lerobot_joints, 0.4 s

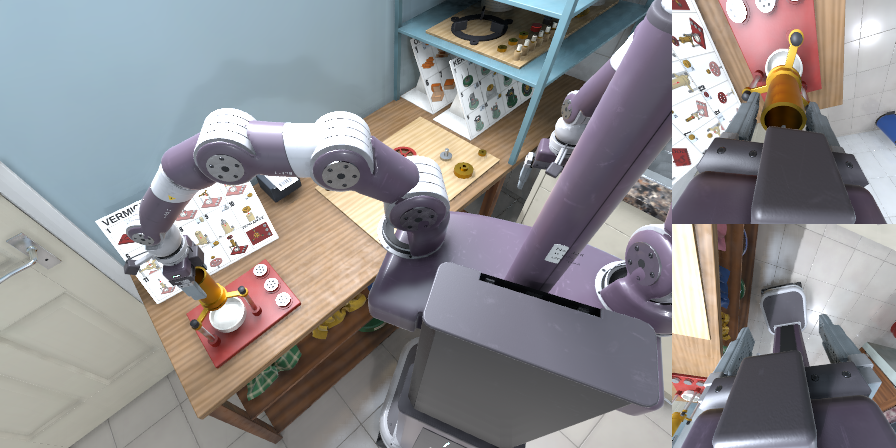R joints -24 18 28 107 0 26 24, 369 -50 264, 0 0 -100, 0 -100 0, 94. L joints 115 46 21 67 0 46 -168, -151 637 233, 0 -1 -100, -80 -60 0, 67. Torso joints 857. Base. Camera -344 92 948, 51 34 -79, 42 -90 -12
{"right_j1.pos": -23.9, "right_j2.pos": 18.2, "right_j3.pos": 28.4, "right_j4.pos": 107.3, "right_j5.pos": 0.0, "right_j6.pos": 26.1, "right_j7.pos": 23.9, "right_grip.pos": 100, "left_j1.pos": 115.2, "left_j2.pos": 46.3, "left_j3.pos": 20.9, "left_j4.pos": 66.5, "left_j5.pos": -0.3, "left_j6.pos": 46.4, "left_j7.pos": -168.2, "left_grip.pos": 71, "t1.pos": 857.5, "forward.pos": 0.0, "left.pos": 0.0, "turn_left.pos": 0.0}

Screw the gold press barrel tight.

{"right_j1.pos": -23.9, "right_j2.pos": 18.2, "right_j3.pos": 28.4, "right_j4.pos": 107.3, "right_j5.pos": 0.0, "right_j6.pos": 26.1, "right_j7.pos": 23.9, "right_grip.pos": 100, "left_j1.pos": 115.2, "left_j2.pos": 46.5, "left_j3.pos": 20.8, "left_j4.pos": 66.3, "left_j5.pos": -0.4, "left_j6.pos": 46.7, "left_j7.pos": -158.2, "left_grip.pos": 71, "t1.pos": 857.5, "forward.pos": -0.1, "left.pos": 0.1, "turn_left.pos": 0.0}
